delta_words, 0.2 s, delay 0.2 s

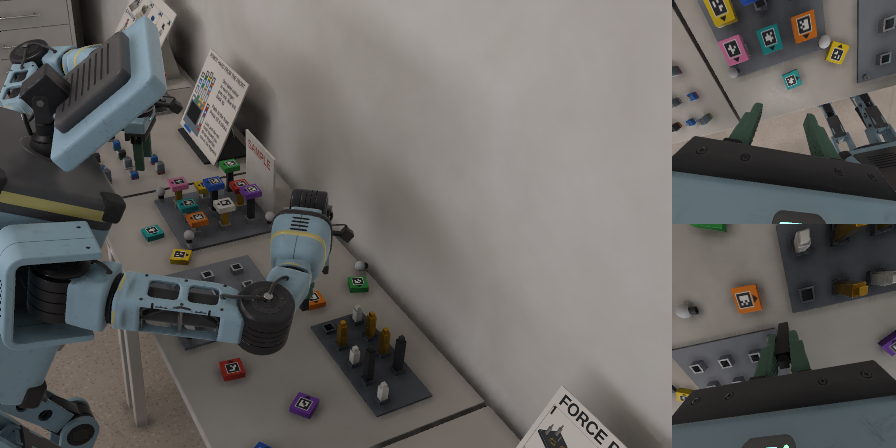R -6 1019 1295, 0 100 0, 48 0 -88, 15. L -407 906 1627, 0 100 0, -3 0 -100, 58. Base. Camera 1114, 3 55 84, 100 -6 0

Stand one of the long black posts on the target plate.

R left 67 away 26 close 5 L right 0 B500500500
